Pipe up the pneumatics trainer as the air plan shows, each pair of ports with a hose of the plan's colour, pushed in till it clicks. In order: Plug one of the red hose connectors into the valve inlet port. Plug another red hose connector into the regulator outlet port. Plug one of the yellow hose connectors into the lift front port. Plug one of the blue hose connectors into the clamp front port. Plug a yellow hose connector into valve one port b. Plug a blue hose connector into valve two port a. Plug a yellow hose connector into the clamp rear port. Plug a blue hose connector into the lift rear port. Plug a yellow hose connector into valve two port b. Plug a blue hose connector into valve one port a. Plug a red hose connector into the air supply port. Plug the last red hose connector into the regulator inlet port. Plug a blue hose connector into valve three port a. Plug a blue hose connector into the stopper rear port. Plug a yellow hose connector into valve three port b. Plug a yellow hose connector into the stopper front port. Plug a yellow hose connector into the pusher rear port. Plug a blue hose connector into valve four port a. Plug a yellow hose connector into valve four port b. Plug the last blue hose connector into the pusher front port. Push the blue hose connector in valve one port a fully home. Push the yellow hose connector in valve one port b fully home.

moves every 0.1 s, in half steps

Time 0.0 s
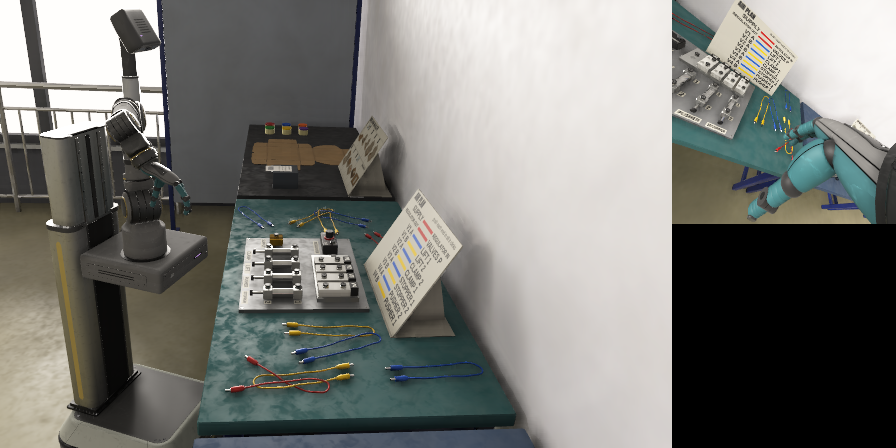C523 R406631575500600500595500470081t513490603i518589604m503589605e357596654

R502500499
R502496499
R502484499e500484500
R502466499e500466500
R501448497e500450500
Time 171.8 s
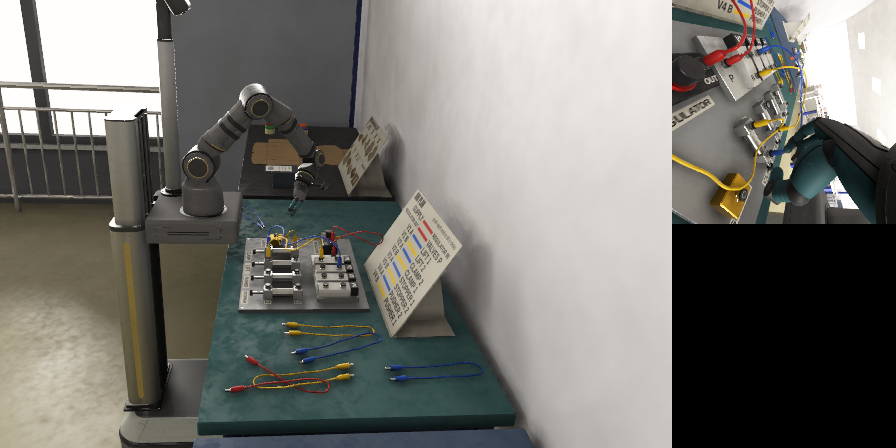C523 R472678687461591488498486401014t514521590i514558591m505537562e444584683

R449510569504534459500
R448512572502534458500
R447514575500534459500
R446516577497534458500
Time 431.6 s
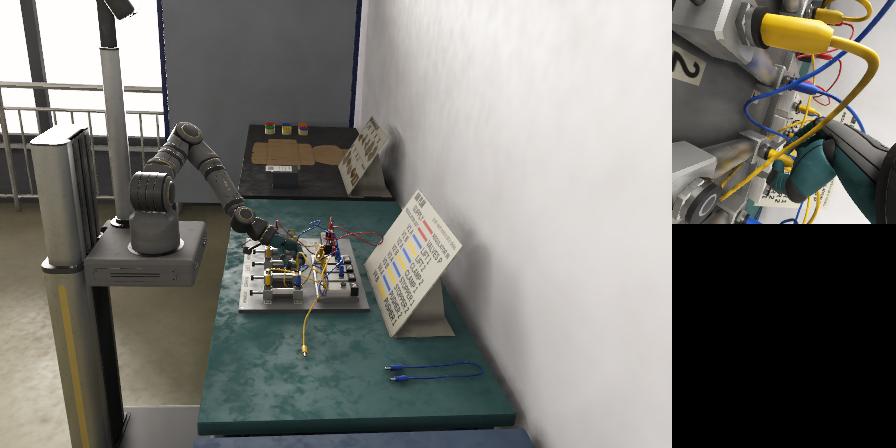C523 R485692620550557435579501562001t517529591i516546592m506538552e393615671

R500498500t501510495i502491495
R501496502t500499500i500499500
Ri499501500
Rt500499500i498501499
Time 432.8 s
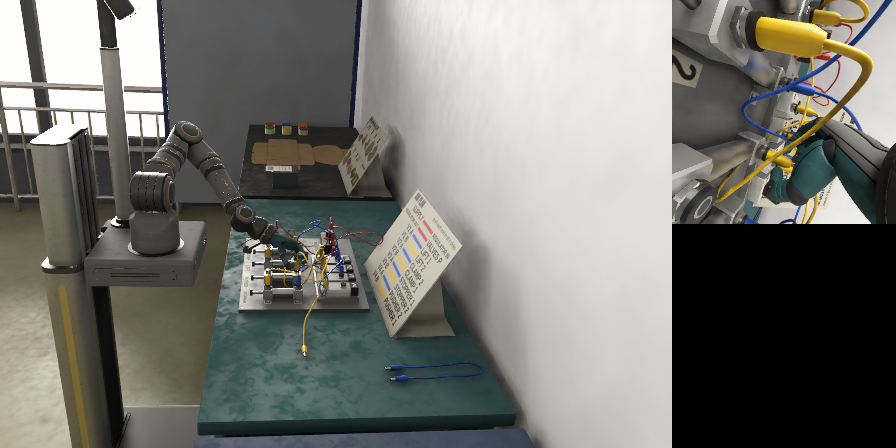C523 R485691621550558435579501562014t515521590i515557592m506537560e392614671

Rt500501500
hold
hold
R490480513m499500501
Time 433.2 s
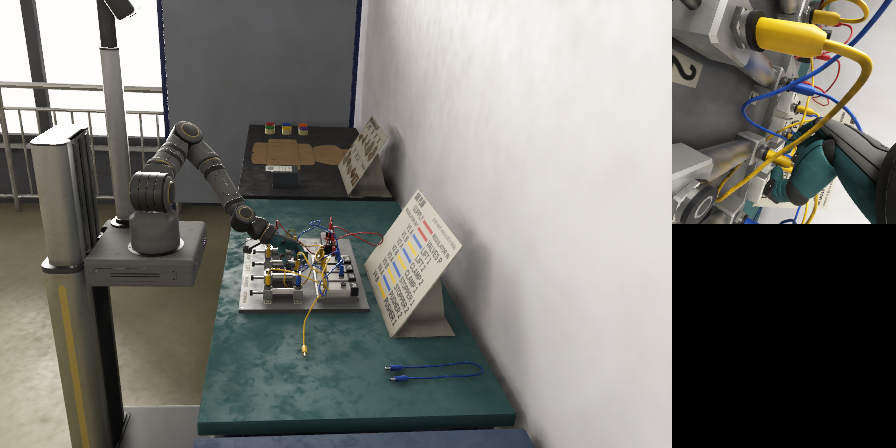C523 R485691621550558435579501562013t515522590i515557592m506536562e392614671

R479458526
R472422536503500503500
R474394535509500505500
R484370520519500514500
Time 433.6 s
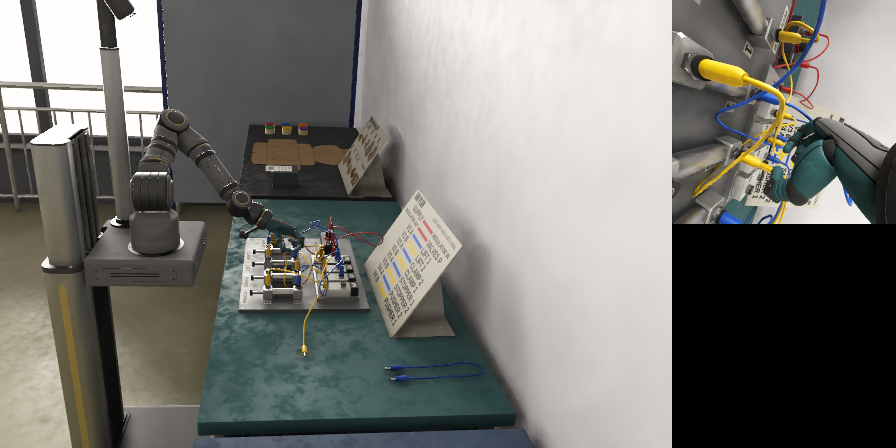C523 R481679627550560437578500562012t515522590i515557592m505536563e384605667

R497358503528504521500
R506362489534512525500
R507376482536522524500
R508398483532532519500
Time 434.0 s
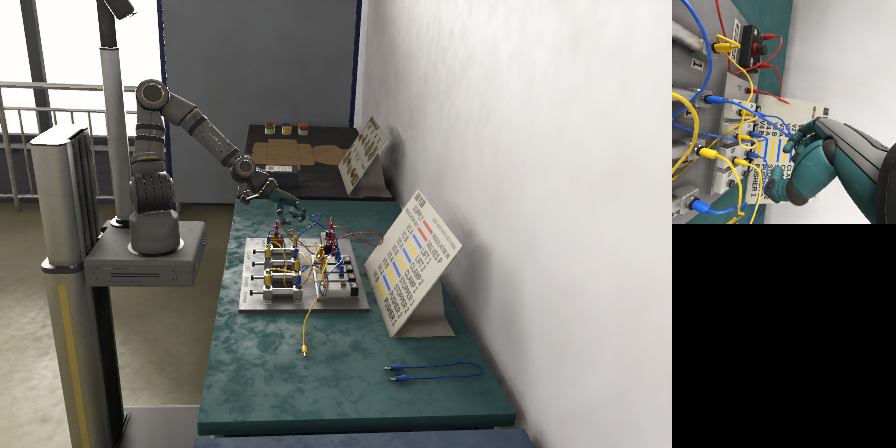C523 R481659627538575446582499557013t515522590i515557592m505536563e379579643

R505414487526540515500
R506424493523546512500
R505428496521548508500
R506432498519544509500
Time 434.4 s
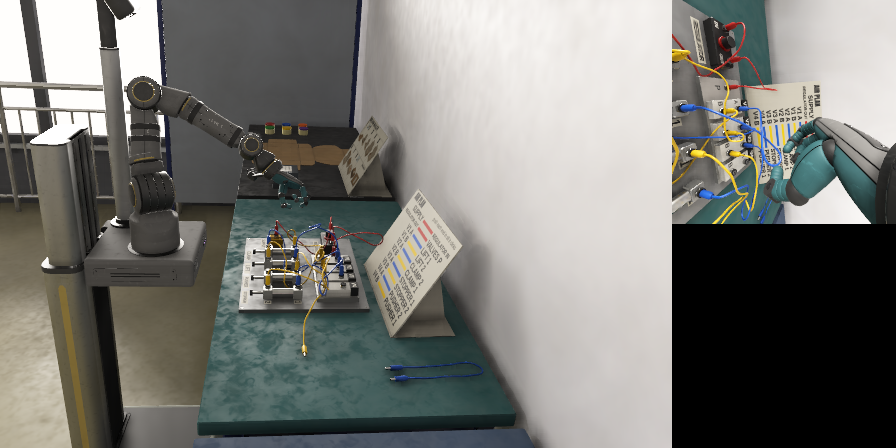C523 R481647626521584450593498536012t515522590i515557592m505536563e376576636

R504438498518540507500
R504448498514534507500
R504458498511528506500
R504472498508518503500
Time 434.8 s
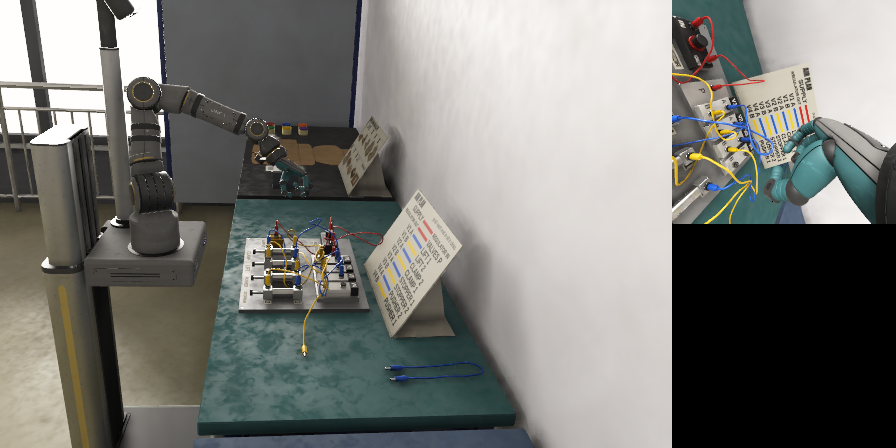C523 R481639626509588454598500519012t515522590i515557592m505536563e376577638

hold
R501494497
R501498497500502500500
hold
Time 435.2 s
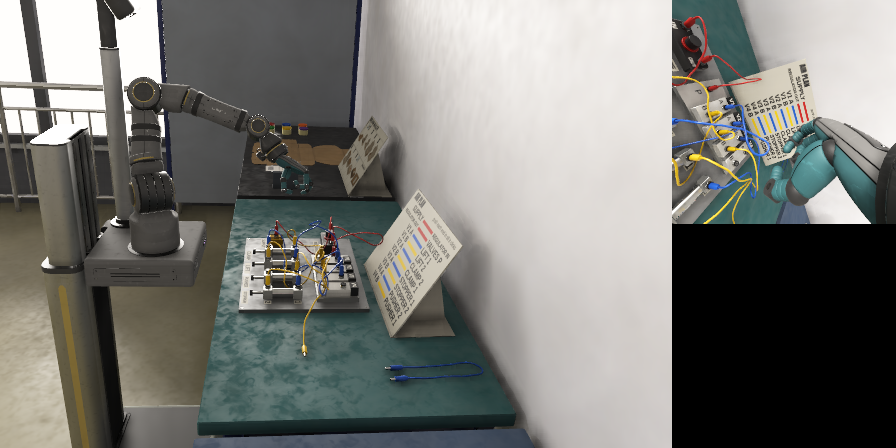C523 R481638626508589455599500516012t515522590i515557592m505536563e376577638

hold
hold
R504498500502500499500
R508494503509498496500e499498498
R517486508518498490500
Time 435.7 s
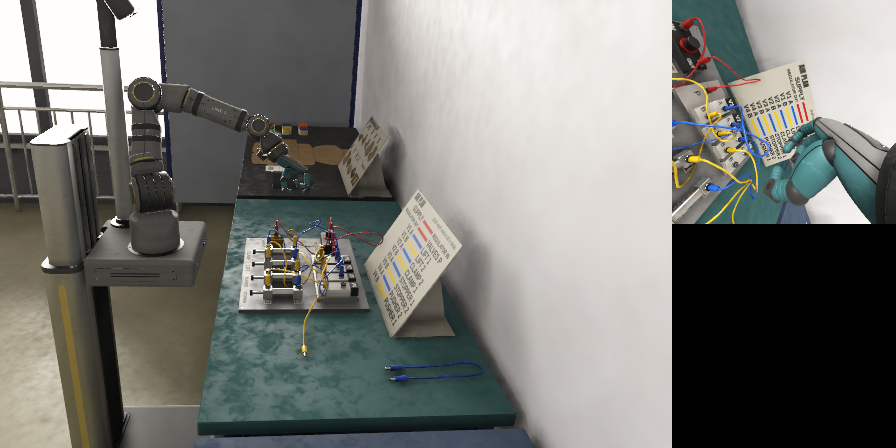C523 R482638626508590456599499516012t515522590i515557592m505536563e376577638

R525472513530496483500e497492484
R538458517540498476500e500488474
R549440514551500467500e501486467
R559422501556506459500e502484460
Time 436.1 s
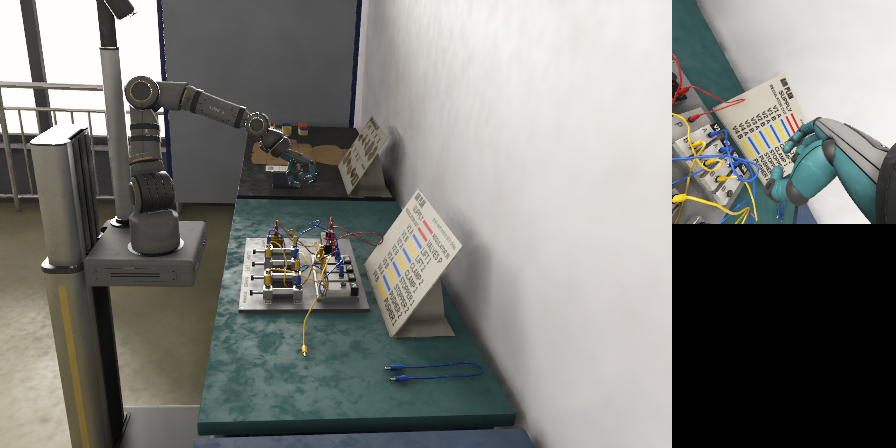C523 R488631630520595476597483515012t515522590i515557592m505536563e376575635

R568406482561512450500e504482453
R571394452563522445500e508480447
R571390417564534442500e511480443
R566396379563550443500e515482439
